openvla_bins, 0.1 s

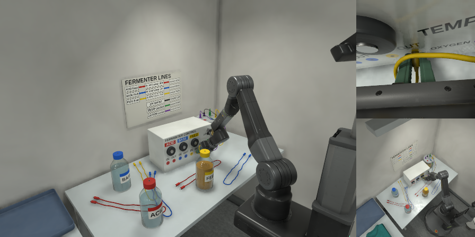R 141 226 1457, -56 53 64, 78 8 62, 12. Base. Camera 1537, -3 -94 -33

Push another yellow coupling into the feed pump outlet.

128 127 127 128 127 128 1 128 128 128
